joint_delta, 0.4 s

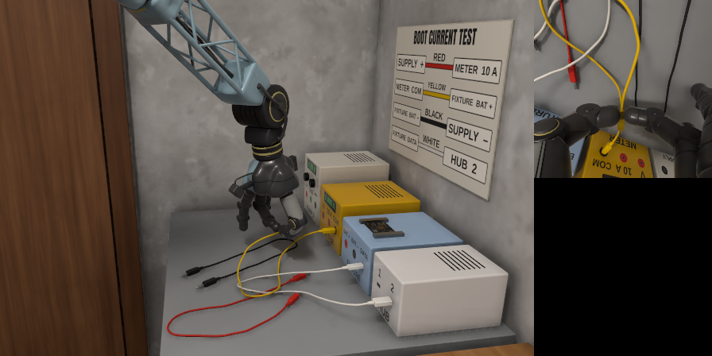R joints 2 50 17 81 -19 40 -75, 892 133 872, 20 5 -98, -12 99 2, 3, tips 0 -16 158, 30 94 176, 0 11 161, -30 95 177. Torso joints 464. Camera 390 -631 1261, 50 82 -28, 85 -52 0

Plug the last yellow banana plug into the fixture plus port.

R449505395496508453694497t500510494i500500500m500485490r500500500
